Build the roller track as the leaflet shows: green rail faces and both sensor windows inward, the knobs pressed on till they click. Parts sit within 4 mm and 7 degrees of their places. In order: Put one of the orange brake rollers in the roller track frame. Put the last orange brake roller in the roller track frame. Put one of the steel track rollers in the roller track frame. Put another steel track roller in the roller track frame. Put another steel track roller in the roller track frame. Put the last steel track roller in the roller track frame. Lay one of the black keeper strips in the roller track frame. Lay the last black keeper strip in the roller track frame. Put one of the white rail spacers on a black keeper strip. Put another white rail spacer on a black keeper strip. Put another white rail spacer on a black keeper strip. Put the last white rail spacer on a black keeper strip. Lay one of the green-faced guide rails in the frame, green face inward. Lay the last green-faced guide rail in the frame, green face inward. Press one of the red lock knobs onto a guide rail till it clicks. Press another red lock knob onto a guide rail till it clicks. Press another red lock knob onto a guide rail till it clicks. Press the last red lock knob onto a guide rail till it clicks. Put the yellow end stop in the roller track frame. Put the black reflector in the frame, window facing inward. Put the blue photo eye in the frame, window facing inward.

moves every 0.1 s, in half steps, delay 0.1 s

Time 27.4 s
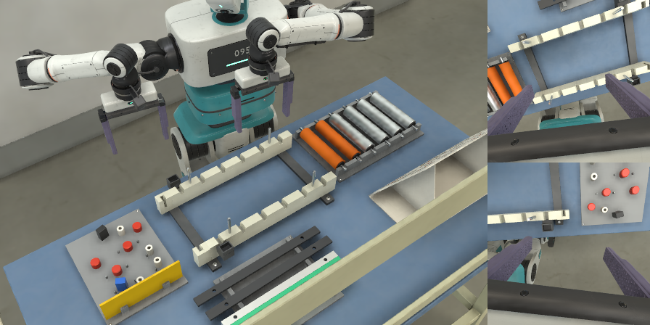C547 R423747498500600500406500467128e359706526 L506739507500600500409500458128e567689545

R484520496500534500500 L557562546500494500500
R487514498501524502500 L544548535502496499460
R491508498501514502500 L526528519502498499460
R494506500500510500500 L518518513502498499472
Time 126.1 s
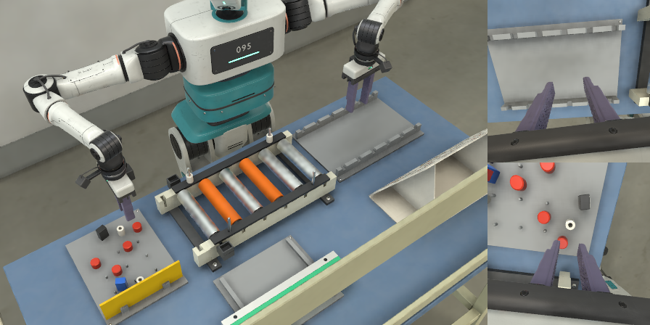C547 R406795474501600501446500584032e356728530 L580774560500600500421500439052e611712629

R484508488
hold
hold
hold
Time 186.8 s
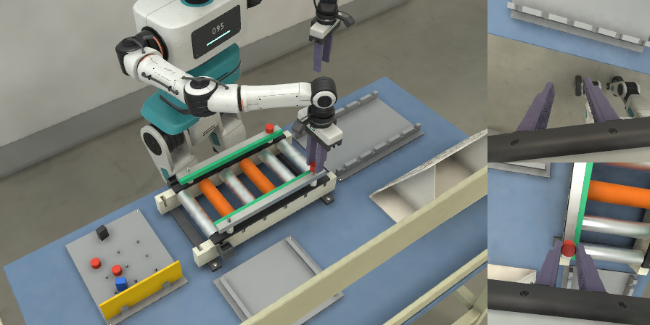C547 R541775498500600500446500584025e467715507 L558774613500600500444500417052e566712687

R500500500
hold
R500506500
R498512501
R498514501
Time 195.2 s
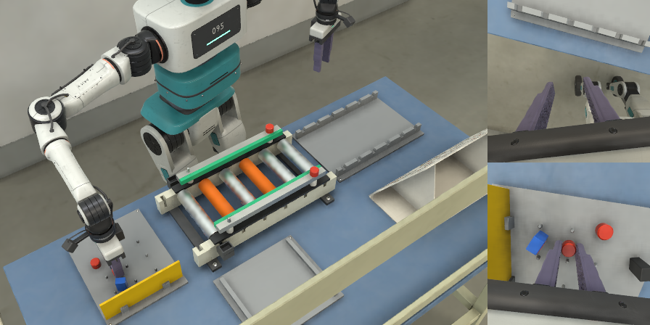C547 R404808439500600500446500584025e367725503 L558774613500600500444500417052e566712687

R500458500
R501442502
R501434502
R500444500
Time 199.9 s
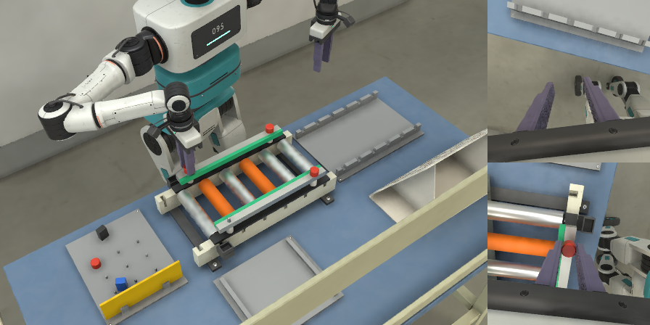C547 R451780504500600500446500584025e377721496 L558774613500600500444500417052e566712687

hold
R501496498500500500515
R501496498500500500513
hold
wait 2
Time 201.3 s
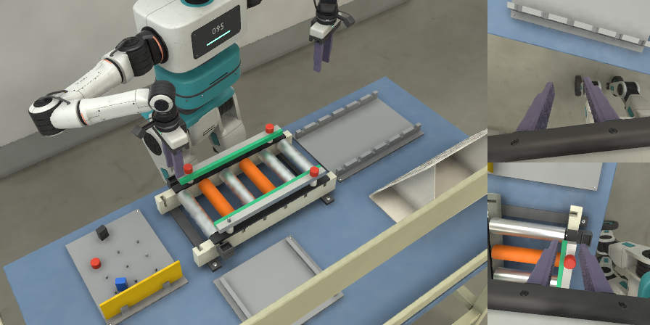C547 R440774493500600501446500584038e367722503 L558774613500600500444500417052e566712687

R425534428
R423534429
R423534429
R423536431
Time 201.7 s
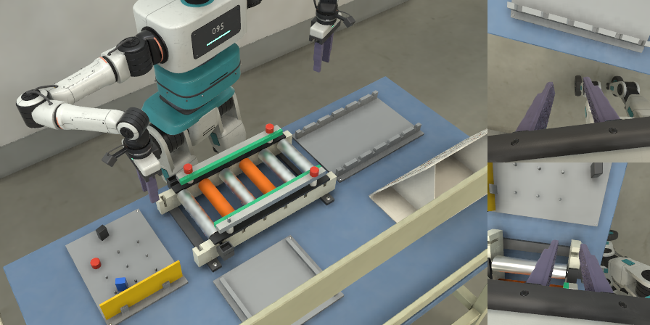C547 R423781477500600501445499584038e357724512 L558774613500600500444500417052e566712687

R425536430e481508522 Le501500502
R425534428e488510516
R427534428
R425534428
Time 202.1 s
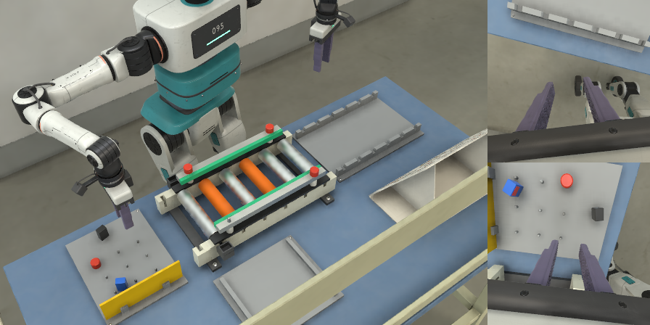C547 R408788464500600501446499584038e354725515 L558774613500600500444500417052e566712687

R425534430
R431532435
R442528444
R463518461
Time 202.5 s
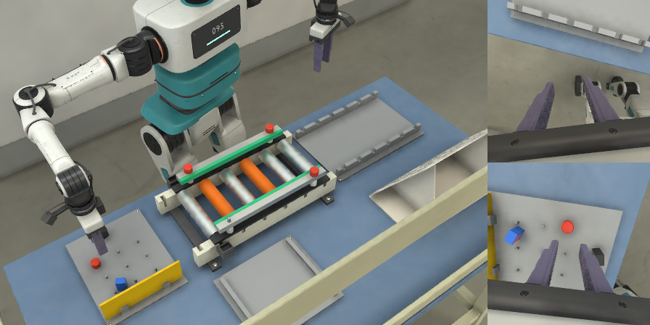C547 R391796448500600501446499584038e356724513 L558774613500600500444500417052e566712687

R487506483
R499500496
hold
hold
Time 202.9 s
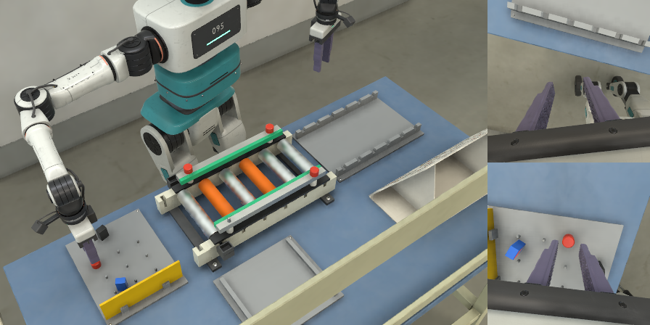C547 R389797445500600500446500584038e356724513 L558774613500600500444500417052e566712687

R502520499
R502538499
R502544499
R502538499
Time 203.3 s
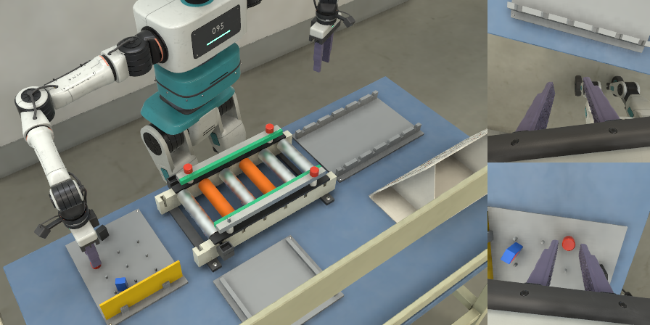C547 R389804445500600500446500584038e357724512 L558774613500600500444500417052e566712687

R501528502
R500518500
R500510500
hold
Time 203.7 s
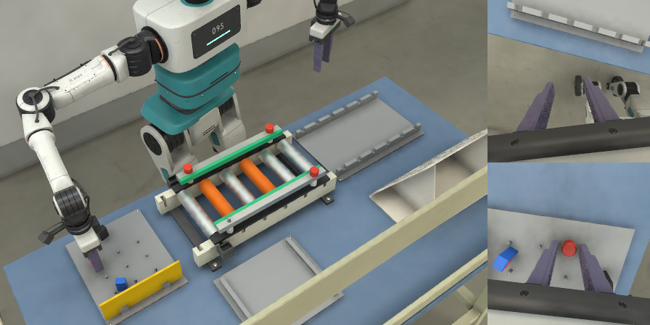C547 R389808445500600500446500584038e357724511 L558774613500600500444500417052e566712687

hold
R500500500500500500478
hold
hold
hold
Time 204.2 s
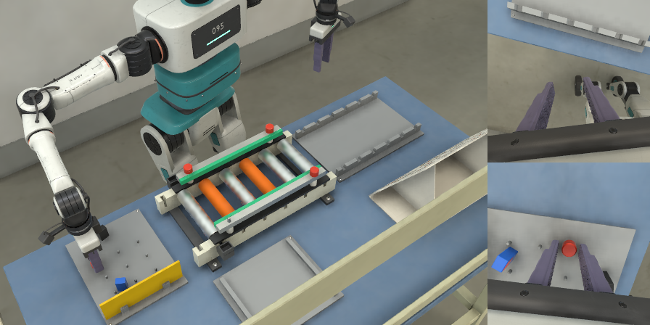C547 R389808445500600500446500584026e358724511 L558774613500600500444500417052e566712687

R500496500
R500478500
R500458500
R500442500
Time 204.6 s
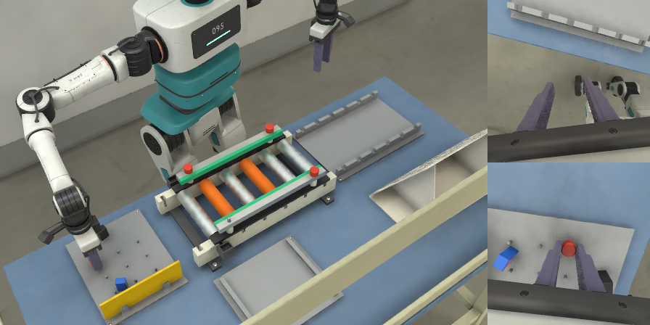C547 R389805445500600500446500584025e357724512 L558774613500600500444500417052e566712687

R500434500e495504506
R500444500e499506504
R500460500e501502502
R500480500e502498501
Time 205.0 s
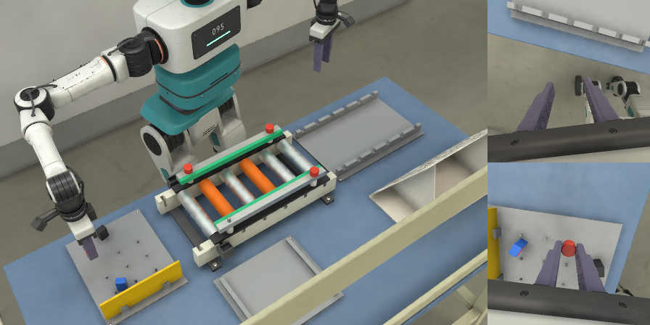C547 R389792445500600500446500584025e356724513 L558774613500600500444500417052e566713687

R500494500e502500501
hold
hold
hold
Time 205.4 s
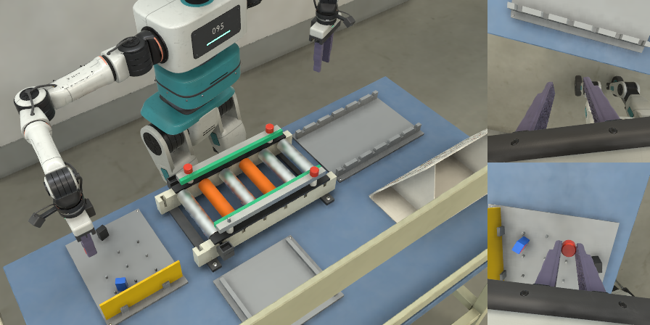C547 R389791445500600500446500584025e356724513 L558774613500600500444500417052e566712687

hold
R533492505
R567484509
R591480513
R600478514
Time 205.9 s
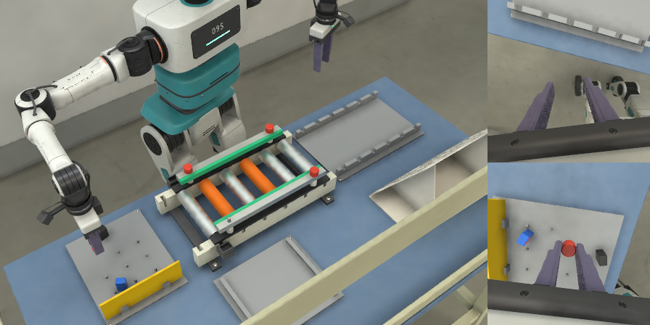C547 R396789446500600500445500584025e358724511 L558774613500600500444500417052e566712687

R602478514
R603478516
R604476515
R604476515
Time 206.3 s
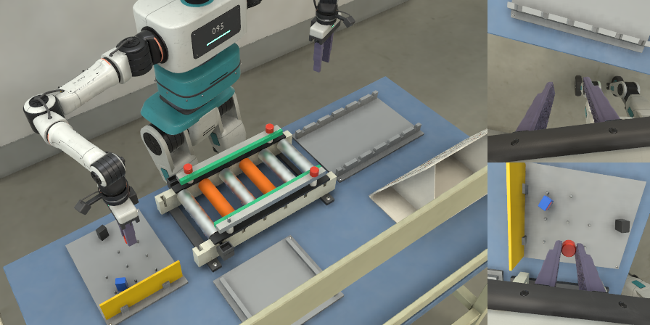C547 R421783450499600500446500584025e369723501 L558774613500600500444500417052e566712687

R604478513
R602478514e565486464
R602478514e568478468
R603478516e574482468
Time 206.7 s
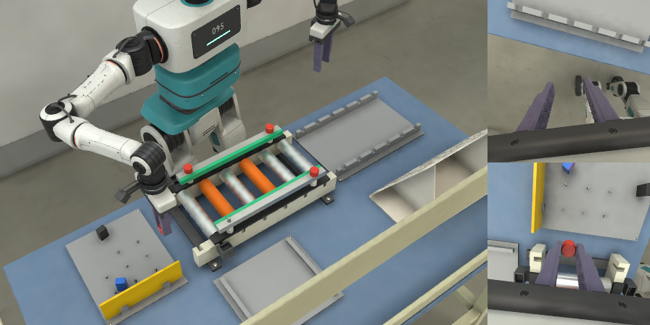C547 R444778453499600500446499584025e384720492 L558774613500600500444500417052e566712687

R604478515
R604482515
R602484514
R596486514
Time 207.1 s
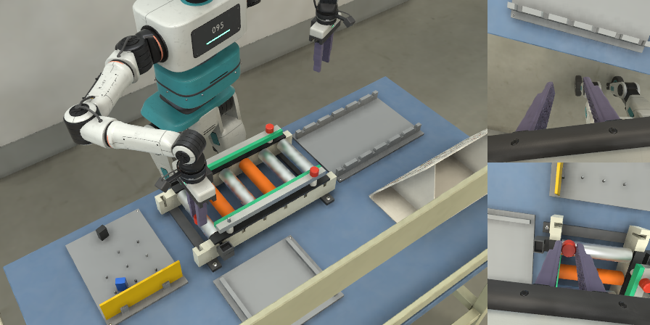C547 R468774457499600501446499584025e403717487 L558774613500600500444500417052e566712687

R572500510
R543512506
R517512501
hold
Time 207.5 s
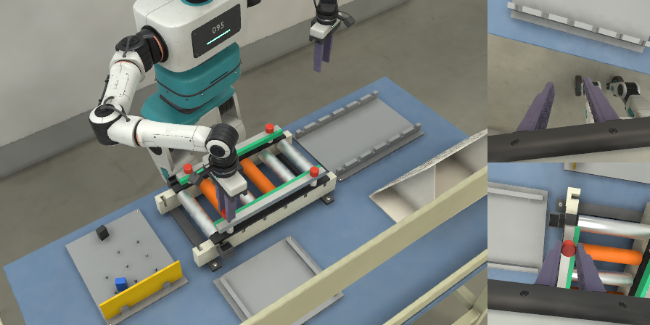C547 R481774459499600500446499584025e412717486 L558774613500600500444500417052e566712687

R500500500
hold
hold
R501506502
R499510502
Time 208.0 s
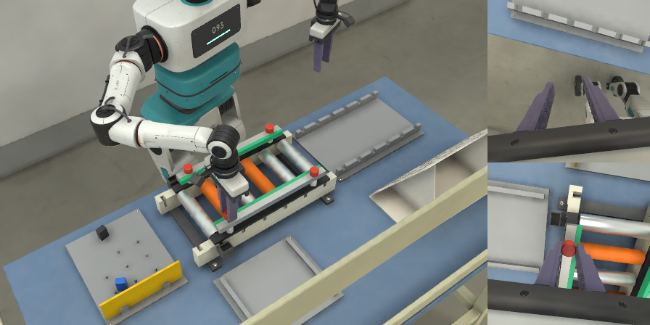C547 R481775459500600500446500584025e412718486 L558774613500600500444500417052e566712687

R498514501
R500514500
R500516500
R500516500
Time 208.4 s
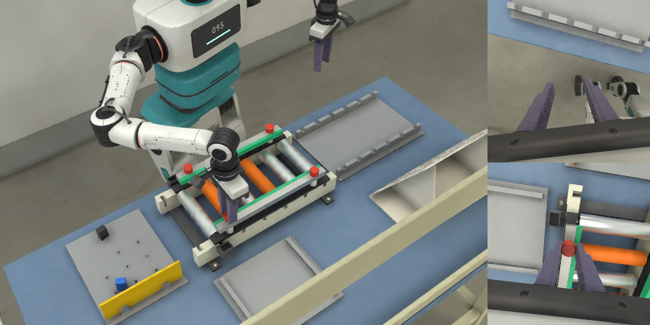C547 R481778459500600500446500584025e412719486 L558774613500600500444500417052e566712687

R500514500
R500512500
R500512500
R500514500
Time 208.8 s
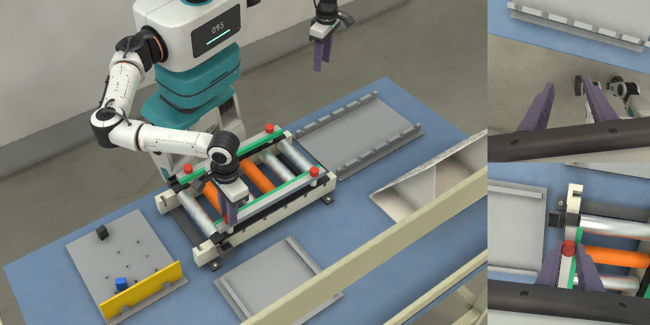C547 R481780459500600500446500584025e411719486 L558774613500600500444500417052e566712687

hold
hold
R500508500
R500502500
R500498500
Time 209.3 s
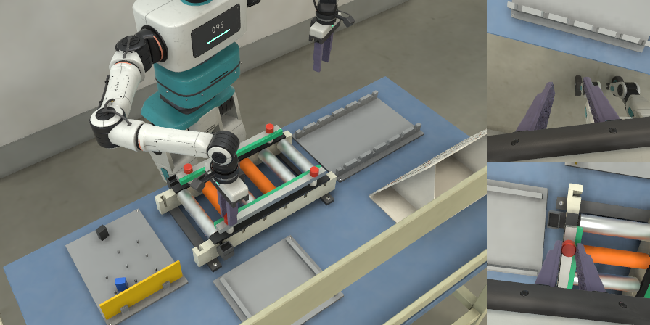C547 R481780459500600500446500584025e411719486 L558774613500600500444500417052e566712687

R500496500
hold
hold
R500496500500500500515
R500496500500500500513
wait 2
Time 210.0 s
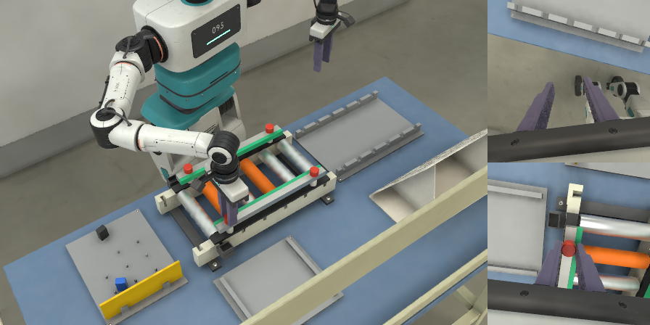C547 R481780459500600500446500584025e411719486 L558774613500600500444500417052e566712687

hold
hold
R500488500
R500464500
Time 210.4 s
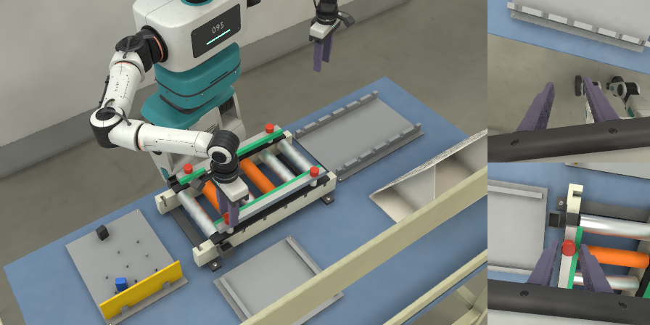C547 R481779459500600500446500584038e411719486 L558774613500600500444500417052e566712687

R485454490
R459468473e476484503
R435488456e458490506
R424504447
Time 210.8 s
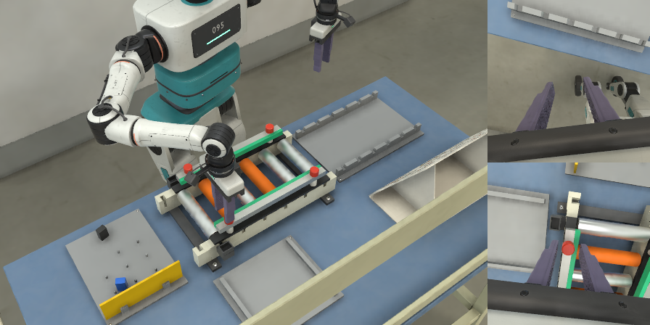C547 R475771455500600500446500584038e407716487 L558774613500600500444500417052e566712687

R417514443500500500484
R414520442
R414522440
R416522441
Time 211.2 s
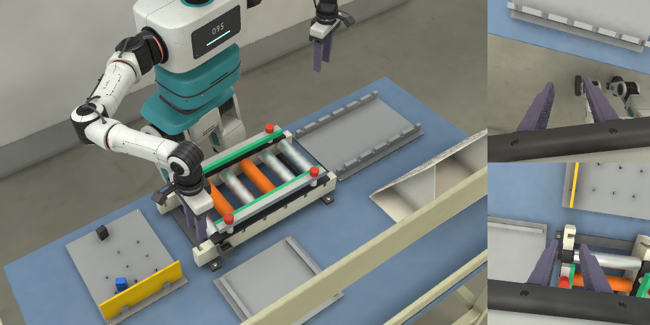C547 R459774444500600500446500584038e399718488 L558774613500600500444500417052e566712687

R418520441
R416520441
R422520448
R435516455
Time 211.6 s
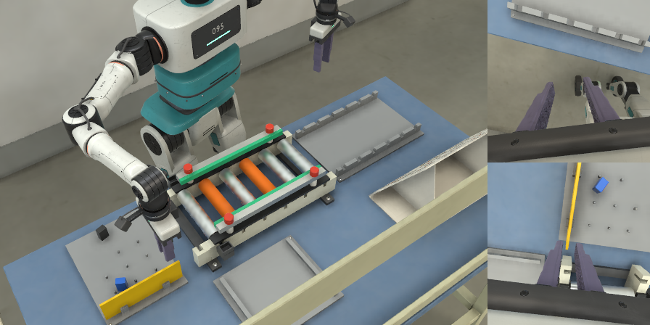C547 R440779431500600501445500584022e394720489 L558774613500600500444500417052e566712687

R457510469
R483504486
hold
R500500500
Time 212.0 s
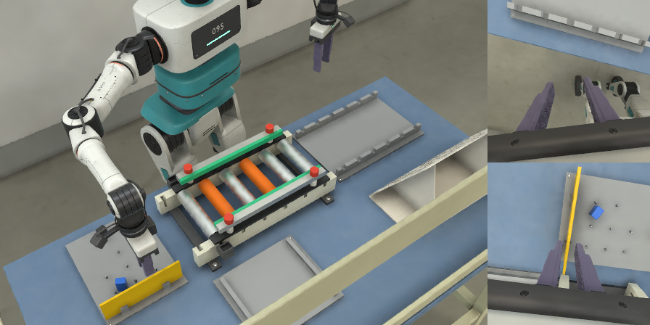C547 R431781424500600500446500584022e394720489 L558774613500600500444500417052e566712687

hold
hold
R482524489
R467548479
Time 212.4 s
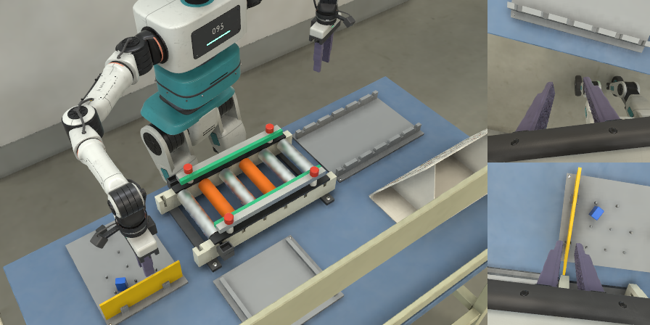C547 R430781423500600500445500584022e393720489 L558774613500600500444500417052e566712687

R474560483
R490560493
R498548499
R500532500
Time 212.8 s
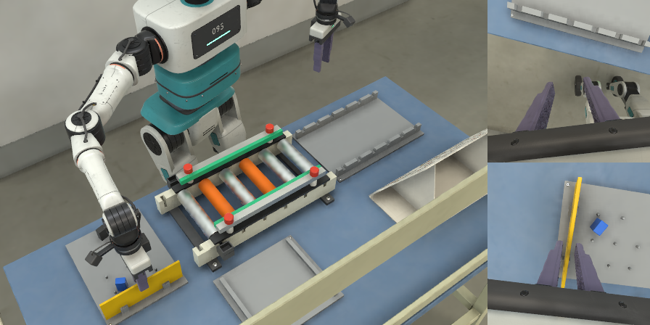C547 R426795421500600500445500584022e394725489 L558774613500600500444500417052e566712687

R500516500
hold
hold
R498500501500500500478
hold
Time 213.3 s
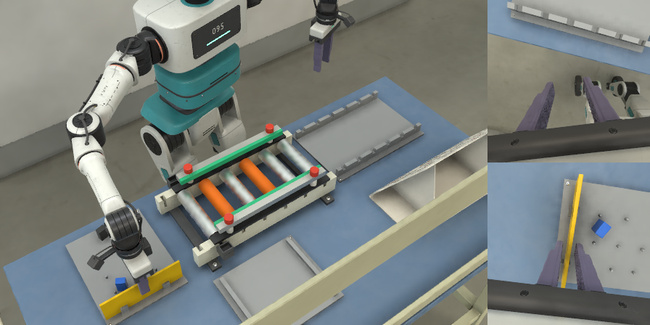C547 R425797421500600500446500584022e394726489 L558774613500600500444500417052e566712687

R500500500
hold
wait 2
R500496500
R500478500
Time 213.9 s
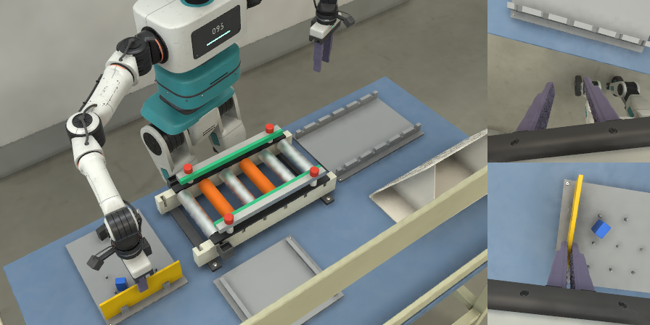C547 R425797421500600500445500584006e394726489 L558774613500600500444500417052e566712687

R500456500
R502438499
R502430499
R500440500
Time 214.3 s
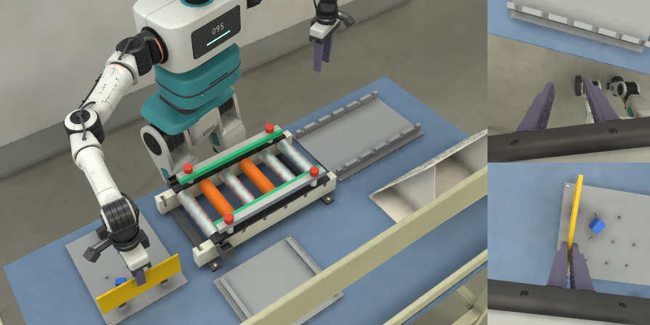C547 R425787420500600500445500584006e394723489 L558774613500600500444500417052e566712687

R500458500
R500478500
hold
hold
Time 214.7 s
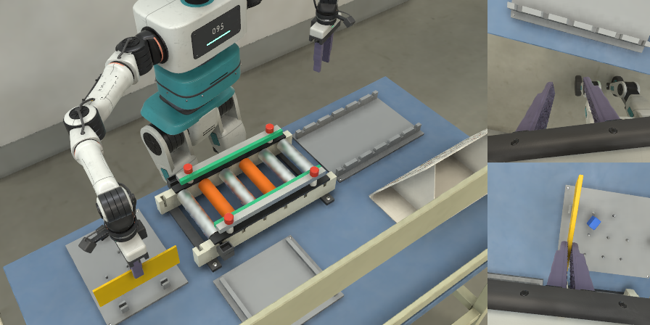C547 R425780420500600500446500584006e395720489 L558774613500600500444500417052e566712687

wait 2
R512492528500524500500e475492507
R525488555500550500500
R530484568500560500500
R531484570502564499500
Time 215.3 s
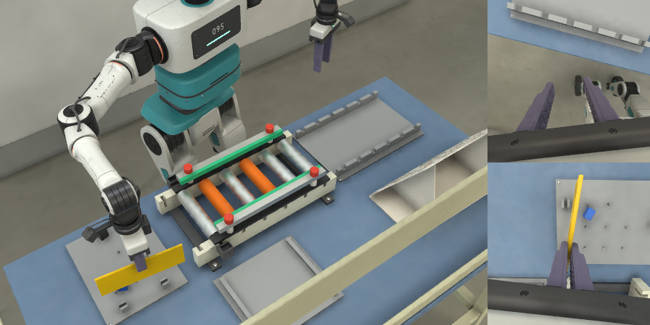C547 R429779428499600499467500595006e387720491 L558774613500600500444500417052e566712687

R531484572501566498500
R533482571501566498500
R531482572502566499500
R531484572502568499500
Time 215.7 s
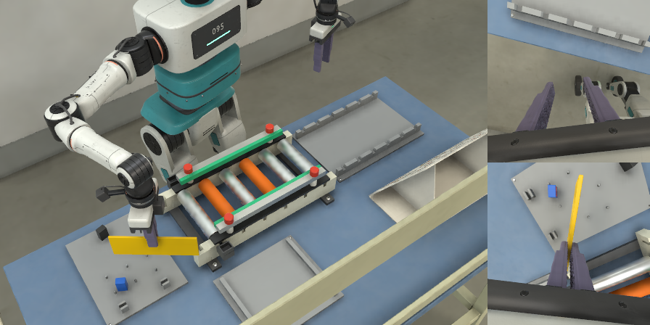C547 R436775444500600500517501599006e380720494 L558774613500600500444500417052e566712687

R533488571502568499500
R533492571502566499500
R531500572500564500500
R530508568500562500500
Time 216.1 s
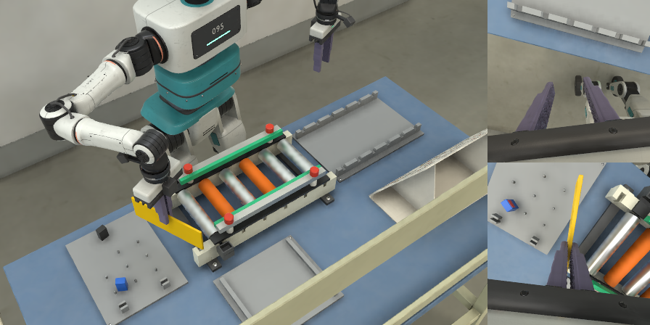C547 R442774457500600500558500581006e379720495 L558774613500600500444500417052e566712687

R523524550502546499500
R513536530502528499500
R504526513502514499500
hold
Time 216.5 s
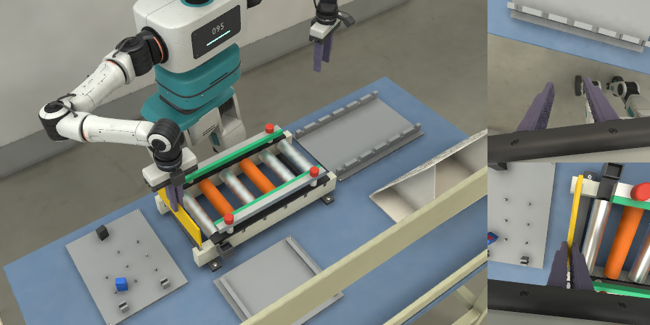C547 R447780469499600500583501555006e377722496 L558774613500600500444500417052e566712687

hold
hold
R502504499
R502510499
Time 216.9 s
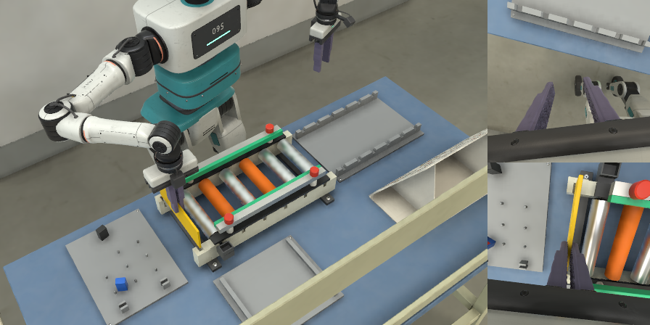C547 R447780469500600500584500555006e377722496 L558774613500600500444500417052e566712687

R500512500
R500512500
R500520500
R500528500
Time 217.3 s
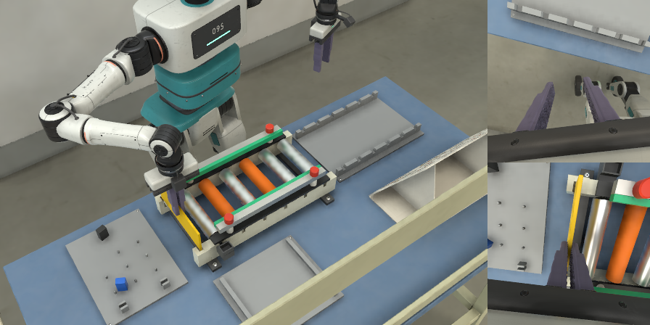C547 R447784469500600500584500555006e377722496 L558774613500600500444500417052e566712687

R498530501
R500524500
R500518500
R500512500
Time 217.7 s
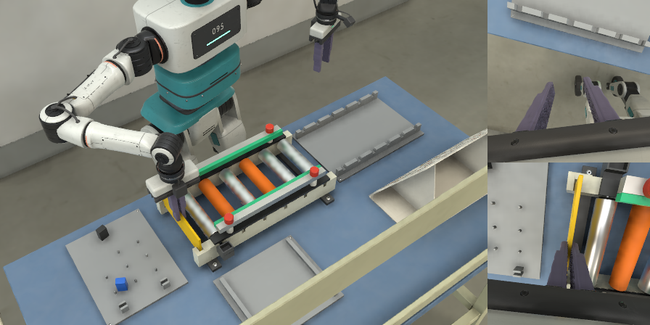C547 R447790469500600500584500555006e377724496 L558774613500600500444500417052e566712687

hold
hold
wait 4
R499500502
hold
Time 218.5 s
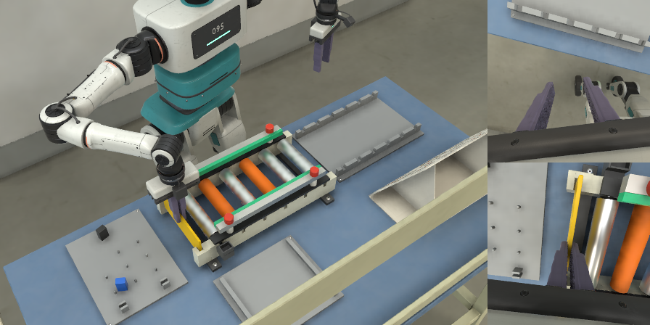C547 R447791469500600500584500555006e377724496 L558774613500600500444500417052e566712687

R500500500
hold
R500500500
R500502500500498500518
hold
R500502500500500500500
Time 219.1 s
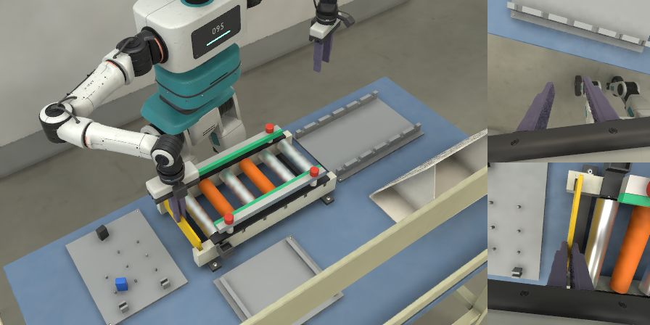C547 R447791469500600500583500555009e377724496 L558774613500600500444500417052e566712687

hold
hold
hold
R498482501500498500513
R496450499500496500500e499486502
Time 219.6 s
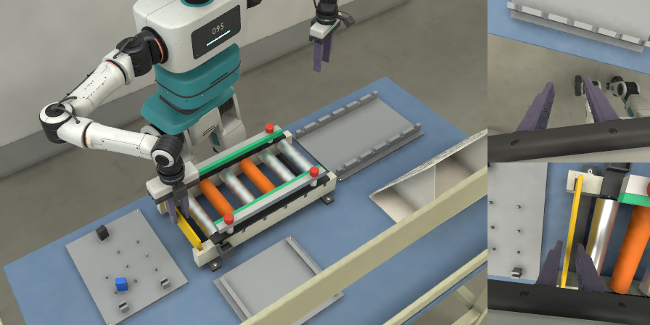C547 R447791469500600500583500555034e377724496 L558774613500600500444500417052e566712687

R484430501500494500500
R465430500500492500500
R442456500500492500500
R419492501500490500500
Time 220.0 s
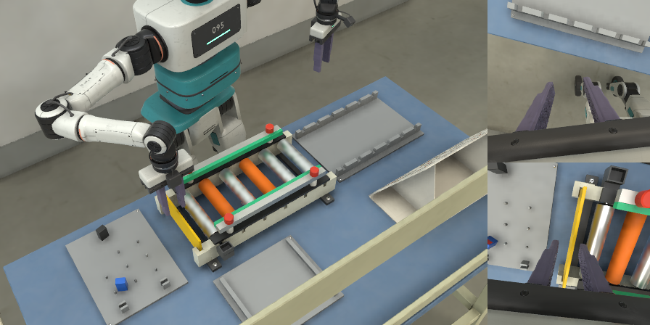C547 R441777469500600500580500559037e371721499 L558774613500600500444500417052e566712687

R406522500501490502500
R402534500501490502500e437516556
R402538500500490500500e441520561 Le501506502
R402538501500490500500e446518564
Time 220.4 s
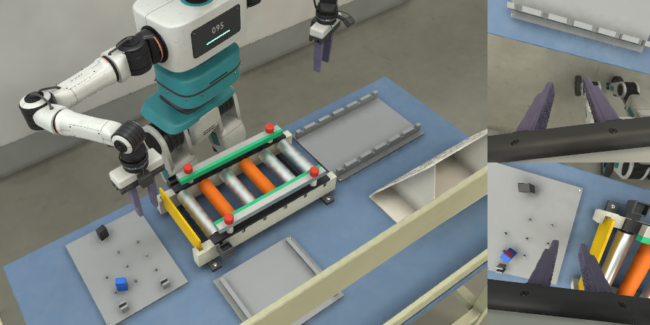C547 R420781469500600500576500566037e357725512 L558774613500600500444500417052e566713687

R402536501500488500500
R400538500501488502500
R410534499501492502500
R425528499500494500500
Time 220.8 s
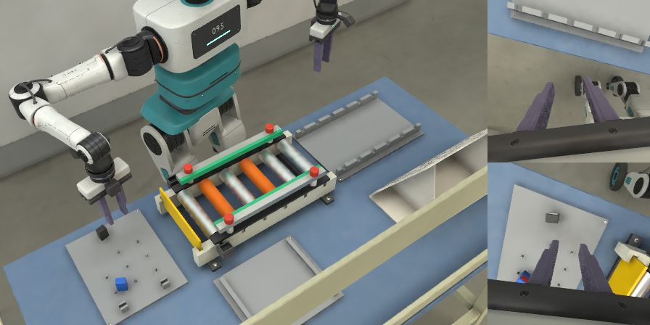C547 R399790469500600500570500572037e347726526 L558774613500600500444500417052e566713687

R448518501
R477508500
hold
hold
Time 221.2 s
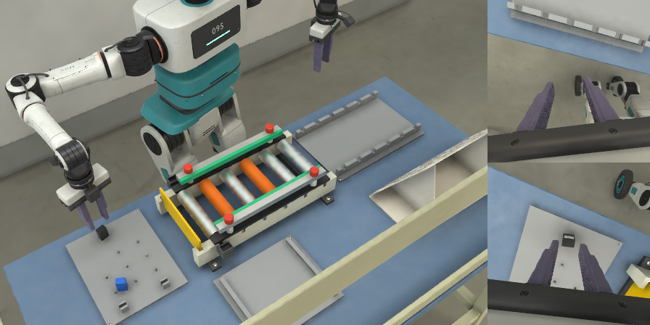C547 R390793469501600500568499573037e345726530 L558774613500600500444500417052e566713687

hold
hold
R500522500e499508502
R500544500
